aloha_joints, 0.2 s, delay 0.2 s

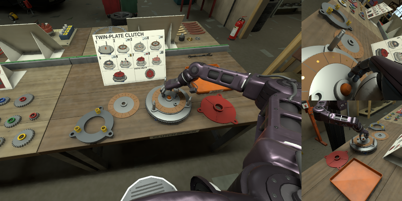R joints 73 58 -89 89 109 -48 -47, 510 -212 934, 0 0 -100, 42 91 0, 45, tips 13 11 105, 19 69 106, 5 68 105, -8 34 55, -18 33 50. Torso joints 718. Base. Head -13 52. Camera 124 -20 1432, 60 -14 -79, -23 -97 0
[1.283, 1.019, -1.555, 1.545, 1.894, -0.839, -0.819, 0.56, 0.013, 0.011, 0.105, 0.019, 0.069, 0.106, 0.005, 0.068, 0.105, -0.008, 0.034, 0.055, -0.018, 0.033, 0.050, 0.718, 0.000, 0.000, 0.000, -0.231, 0.907]

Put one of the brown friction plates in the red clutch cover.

[1.273, 1.015, -1.556, 1.542, 1.891, -0.831, -0.822, 0.62, 0.013, 0.008, 0.105, 0.020, 0.070, 0.106, 0.005, 0.070, 0.105, -0.008, 0.034, 0.056, -0.017, 0.033, 0.050, 0.718, 0.000, 0.000, 0.000, -0.231, 0.907]
